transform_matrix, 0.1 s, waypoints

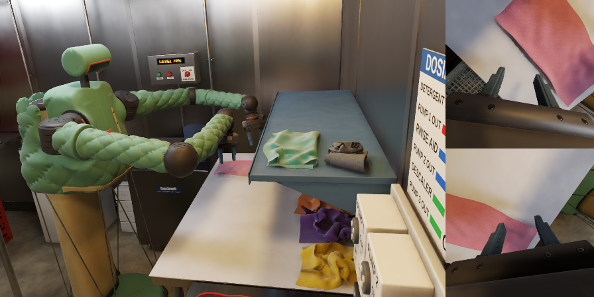R 624 201 1001, -3 2 -100, -76 -65 1, 55. L 716 453 1002, 19 -21 -96, -76 -65 0, 55. Base. Camera 1104 -1337 1646, -29 89 -34, 96 28 -8
right matrix: 0.645 -0.763 -0.027 0.624 -0.763 -0.646 0.020 0.201 -0.033 0.008 -0.999 1.001; gripper: 0.055
left matrix: 0.622 -0.760 0.187 0.716 -0.729 -0.650 -0.215 0.453 0.285 -0.003 -0.959 1.002; gripper: 0.055
base: 0.000 0.000 0.000

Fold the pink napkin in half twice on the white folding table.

right matrix: 0.509 -0.860 -0.049 0.646 -0.856 -0.511 0.084 0.198 -0.097 -0.001 -0.995 1.000
left matrix: 0.489 -0.861 0.141 0.707 -0.829 -0.509 -0.232 0.450 0.271 -0.004 -0.962 1.002
